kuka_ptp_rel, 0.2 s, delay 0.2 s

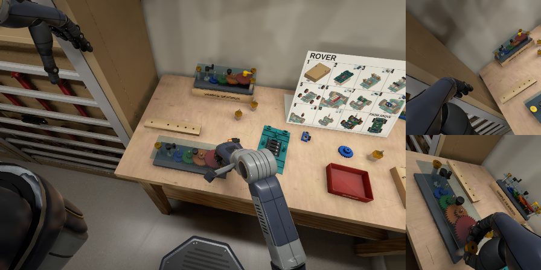R joints -55 6 25 108 -2 -77 -2, 401 8 84, 0 -1 -100, 85 52 -1, 16, tips 16 31 124, 24 60 125, 7 63 125, -10 42 56, -22 42 51. L joints 70 80 -31 105 75 -115 18, 406 374 434, 0 0 -100, -100 0 0, 96, tips 15 12 123, 21 -106 124, 4 -106 125, -13 -107 122, -28 -104 102. Torso joints 654. Base. Head 12 55. Camera 102 17 685, 56 12 -82, 21 -98 0

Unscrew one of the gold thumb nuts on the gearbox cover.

R: PTP_REL {A1 1.97, A2 5.77, A3 4.91, A4 -5.18, A5 7.83, A6 -9.25, A7 -21.64}
R: GRIP(1.5)
